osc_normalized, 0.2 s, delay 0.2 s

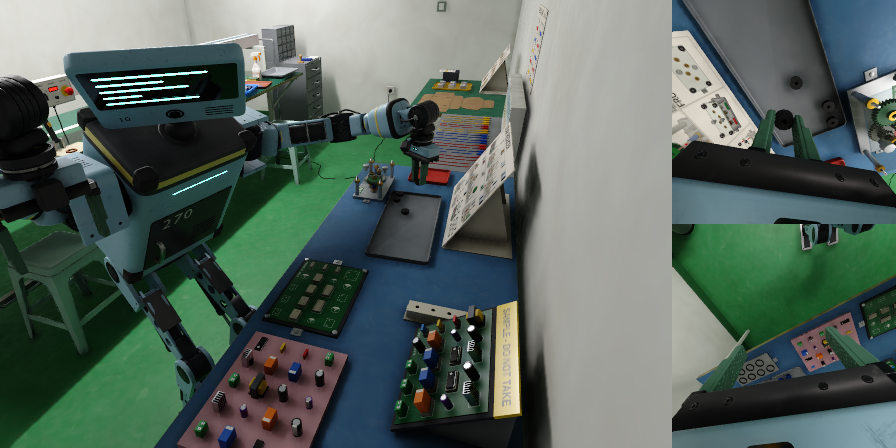R 379 -395 345, 0 0 -100, 0 100 0, 110. L 522 554 129, 1 0 -100, -93 37 0, 25. Base. Camera 1027 -575 682, -51 69 -51, 81 59 -2

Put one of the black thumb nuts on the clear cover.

[0.000, 0.000, 0.000, 0.000, 0.000, 0.000, -1.00, -0.285, 0.040, 0.000, 0.009, 0.002, -0.037, 1.00, 0.000, 0.000, 0.000]
